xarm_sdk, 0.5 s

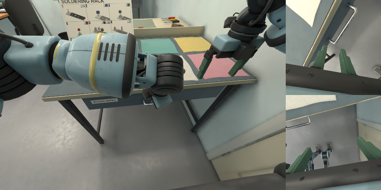R 505 -304 925, 0 0 -100, 0 -100 0, 110. L 512 -80 823, 47 2 -88, -84 -30 -46, 31. Base. Head -7 49. Camera 236 -9 1153, 66 -8 -75, -12 -99 0
right.set_servo_cartesian([504.7, -303.8, 924.9, 180.0, 0.0, 0.0])
right.set_gripper_position(850)
left.set_servo_cartesian([512.5, -80.3, 823.5, -152.5, -7.3, -74.0])
left.set_gripper_position(237)
base.move(0.0, 0.0, 0.0)
head.move(-7.0, 48.7)

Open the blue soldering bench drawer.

right.set_servo_cartesian([504.7, -304.0, 924.8, 180.0, 0.0, 0.0])
left.set_servo_cartesian([513.7, -123.3, 769.8, -145.2, -0.2, -89.2])
left.set_gripper_position(315)
